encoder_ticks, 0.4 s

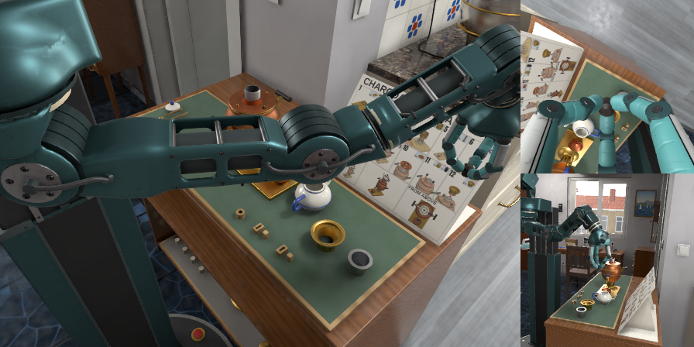R joints -60 79 43 19 -83 155, 371 589 338, 1 5 -100, -1 -100 -5, 11, tips 0 -14 151, 11 7 151, -12 7 151. Torso joints 633. Base. Camera 526 -23 778, -57 47 -67, 63 77 0
1360,2947,2535,2262,1105,3816,11,0,-14,151,11,7,151,-12,7,151,633,0,0,2048

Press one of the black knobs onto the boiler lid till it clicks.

1358,2944,2544,2260,1101,3819,29,0,15,131,-23,-13,120,23,-14,119,633,-37,0,2048
